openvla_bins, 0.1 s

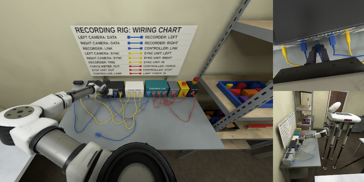R -241 45 805, 0 34 94, 100 -1 1, 16. Base. Head 0 46. Camera 672, 0 -70 -72

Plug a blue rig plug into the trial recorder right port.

128 127 129 128 128 128 1 128 128 128 128 128
